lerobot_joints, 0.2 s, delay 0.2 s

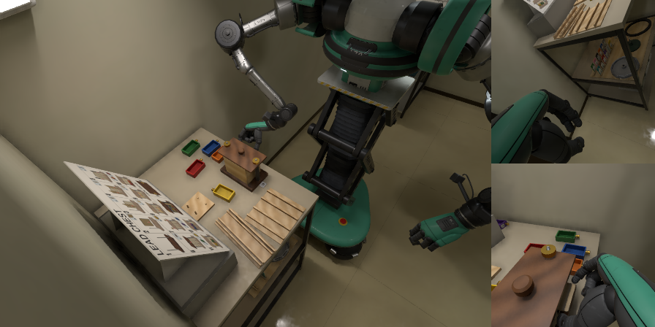R joints 78 43 -127 120 -154 100 20, 383 -234 886, 59 1 -81, 1 -100 -1, 33, tips 14 13 124, 15 80 125, 7 44 74, -10 40 65, -21 40 59. L joints -33 38 26 106 75 -61 -56, 306 409 845, 0 0 -100, -80 60 0, 13, tips 15 -33 124, 24 -61 125, 7 -61 125, -10 -40 66, -21 -39 60. Torso joints 368. Base. Camera 862 297 1672, -41 -48 -78, -67 74 -9
{"right_j1.pos": 78.2, "right_j2.pos": 42.6, "right_j3.pos": -126.8, "right_j4.pos": 120.2, "right_j5.pos": -154.0, "right_j6.pos": 100.1, "right_j7.pos": 19.5, "right_grip.pos": 35, "right_thumb_x.pos": 14.5, "right_thumb_y.pos": 13.3, "right_thumb_z.pos": 124.2, "right_index_x.pos": 14.7, "right_index_y.pos": 79.9, "right_index_z.pos": 125.3, "right_middle_x.pos": 6.6, "right_middle_y.pos": 43.6, "right_middle_z.pos": 73.6, "right_ring_x.pos": -10.2, "right_ring_y.pos": 40.1, "right_ring_z.pos": 65.4, "right_little_x.pos": -21.1, "right_little_y.pos": 39.6, "right_little_z.pos": 58.6, "left_j1.pos": -32.6, "left_j2.pos": 37.7, "left_j3.pos": 25.7, "left_j4.pos": 105.7, "left_j5.pos": 74.8, "left_j6.pos": -60.6, "left_j7.pos": -56.2, "left_grip.pos": 14, "left_thumb_x.pos": 14.7, "left_thumb_y.pos": -32.6, "left_thumb_z.pos": 124.2, "left_index_x.pos": 23.8, "left_index_y.pos": -60.7, "left_index_z.pos": 125.0, "left_middle_x.pos": 6.5, "left_middle_y.pos": -60.9, "left_middle_z.pos": 124.9, "left_ring_x.pos": -9.7, "left_ring_y.pos": -40.2, "left_ring_z.pos": 66.0, "left_little_x.pos": -21.3, "left_little_y.pos": -39.5, "left_little_z.pos": 59.7, "t1.pos": 368.1, "forward.pos": 0.0, "left.pos": 0.0, "turn_left.pos": 0.0}

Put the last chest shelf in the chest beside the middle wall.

{"right_j1.pos": 77.1, "right_j2.pos": 42.7, "right_j3.pos": -128.9, "right_j4.pos": 122.1, "right_j5.pos": -158.5, "right_j6.pos": 102.3, "right_j7.pos": 22.9, "right_grip.pos": 35, "right_thumb_x.pos": 14.6, "right_thumb_y.pos": 13.2, "right_thumb_z.pos": 124.3, "right_index_x.pos": 14.8, "right_index_y.pos": 80.5, "right_index_z.pos": 125.3, "right_middle_x.pos": 6.6, "right_middle_y.pos": 43.7, "right_middle_z.pos": 73.8, "right_ring_x.pos": -10.3, "right_ring_y.pos": 40.1, "right_ring_z.pos": 65.7, "right_little_x.pos": -21.2, "right_little_y.pos": 38.6, "right_little_z.pos": 59.3, "left_j1.pos": -32.6, "left_j2.pos": 37.7, "left_j3.pos": 25.7, "left_j4.pos": 105.7, "left_j5.pos": 74.8, "left_j6.pos": -60.6, "left_j7.pos": -56.2, "left_grip.pos": 14, "left_thumb_x.pos": 14.7, "left_thumb_y.pos": -32.6, "left_thumb_z.pos": 123.9, "left_index_x.pos": 24.4, "left_index_y.pos": -61.4, "left_index_z.pos": 125.3, "left_middle_x.pos": 6.5, "left_middle_y.pos": -60.9, "left_middle_z.pos": 124.9, "left_ring_x.pos": -9.7, "left_ring_y.pos": -40.3, "left_ring_z.pos": 66.0, "left_little_x.pos": -21.2, "left_little_y.pos": -39.4, "left_little_z.pos": 59.7, "t1.pos": 368.1, "forward.pos": 0.0, "left.pos": 0.1, "turn_left.pos": 0.0}
